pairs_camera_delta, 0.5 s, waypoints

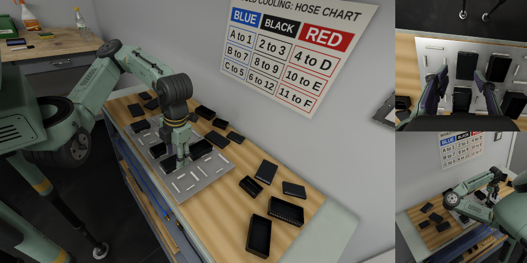R -72 82 604, -7 76 65, -69 -51 52, 56. Base. Camera 1392, 7 -75 -65

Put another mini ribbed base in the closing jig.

position x=+105 y=+18 z=-20 rotation rx=+2.3 ry=-28.5 rz=-24.3 | base forward=+0 left=+0 turn_left=+0.0
